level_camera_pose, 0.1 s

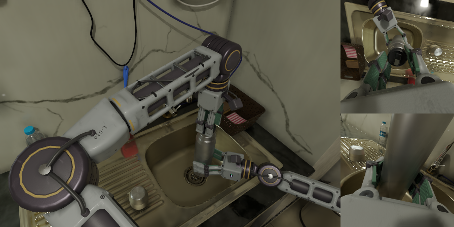R 120 645 444, -92 16 37, 37 0 93, 64. L 124 458 443, 3 100 0, -55 2 -84, 46. Camera 737, 1 69 73, 100 -1 0
R530661361408516537537500593064 L531615361503600500445502416046

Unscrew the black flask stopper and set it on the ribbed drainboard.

R530661361408515537537499593052 L531615360501600498477499403034
